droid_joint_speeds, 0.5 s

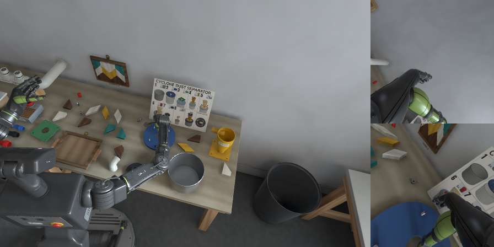R joints 59 46 -53 56 77 -51 -18, 643 -385 42, 3 1 -100, 95 31 4, 96, tips 15 -12 123, 21 106 124, 4 106 125, -13 107 122, -28 104 102. L joints 98 31 -35 136 38 -97 149, 376 55 628, 52 -84 15, -84 -54 -7, 96, tips 15 12 123, 21 -106 124, 4 -106 125, -13 -107 122, -28 -104 102. Torso joints 401. Base. Camera -286 -496 1314, 60 -5 -80, 1 -100 7

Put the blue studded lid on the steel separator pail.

[-0.06, -0.04, 0.01, -0.07, 0.02, 0.07, -0.07, 0.00, 0.000, 0.000, 0.000, 0.000, 0.000, 0.000, 0.000, 0.000, 0.000, 0.000, 0.000, 0.000, 0.000, 0.000, 0.000, 0.00, 0.00, 0.00, 0.00, 0.00, 0.00, 0.00, 0.00, 0.000, 0.000, 0.000, 0.000, 0.000, 0.000, 0.000, 0.000, 0.000, 0.000, 0.000, 0.000, 0.000, 0.000, 0.000, 0.000, 0.000, 0.000, 0.000]
